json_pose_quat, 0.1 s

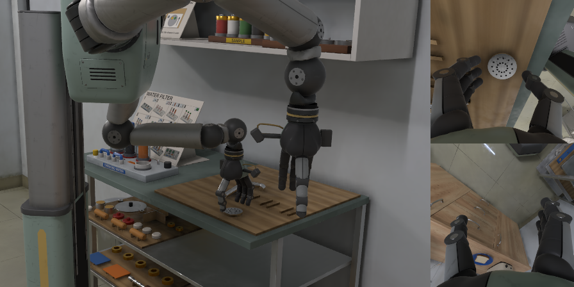R 468 -302 281, 0 0 -100, 0 100 0, 126, tips 0 -75 145, 23 74 147, 0 74 147, -23 74 147. L 344 283 47, 2 1 -100, -66 -75 -2, 74, tips 0 46 145, 23 -45 146, 0 -45 146, -23 -45 146. Base. Camera 341 -1278 614, -4 97 -23, 100 4 2
{"right": {"position": [0.468, -0.302, 0.281], "rotation": [0.001, 0.000, -1.000, 0.001], "gripper": 0.126, "thumb": [0.000, -0.075, 0.145], "index": [0.023, 0.074, 0.147], "middle": [0.000, 0.074, 0.147], "ring": [-0.023, 0.074, 0.147]}, "left": {"position": [0.344, 0.283, 0.047], "rotation": [0.010, -0.935, 0.355, -0.005], "gripper": 0.074, "thumb": [0.000, 0.046, 0.145], "index": [0.023, -0.045, 0.146], "middle": [0.000, -0.045, 0.146], "ring": [-0.023, -0.045, 0.146]}, "base": [0.000, 0.000, 0.000]}

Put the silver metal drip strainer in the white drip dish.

{"left": {"position": [0.345, 0.283, 0.042], "rotation": [0.010, -0.935, 0.356, -0.005], "thumb": [0.000, 0.047, 0.145], "middle": [0.000, -0.046, 0.146]}}
